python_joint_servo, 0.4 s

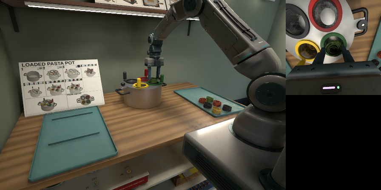R joints -18 42 -19 80 14 60 -4, 653 59 1055, 0 0 -100, -1 -100 0, 49. Torso joints 615. Base. Camera -141 531 1308, 83 -42 -38, -44 -90 2
arm.servo_j([-0.306, 0.738, -0.330, 1.403, 0.252, 1.042, -0.065])
arm.gripper.move(0.049)
torso.move(0.615)
base.move(0.000, 0.000, 0.000)

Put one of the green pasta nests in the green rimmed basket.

arm.servo_j([-0.303, 0.754, -0.324, 1.413, 0.257, 1.017, -0.069])
arm.gripper.move(0.039)
